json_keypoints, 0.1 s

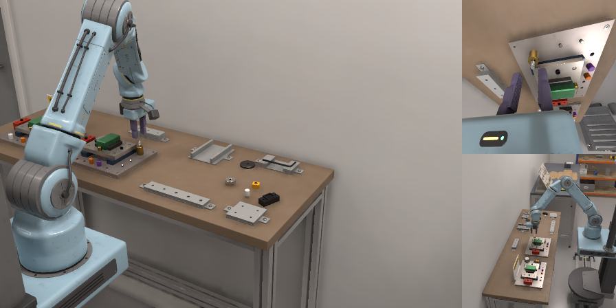R 546 150 88, 0 0 -100, -100 0 0, 28. Base. Camera -611 -850 743, 78 45 -43, 50 -87 0
{"arm": {"points": [545.7, 150.2, 208.2, 569.8, 149.8, 88.2, 521.9, 149.9, 88.2]}, "base": [0.0, 0.0, 0.000]}

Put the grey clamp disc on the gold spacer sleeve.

{"arm": {"points": [546.8, 145.8, 208.5, 570.8, 145.7, 88.5, 522.9, 145.2, 88.5]}}
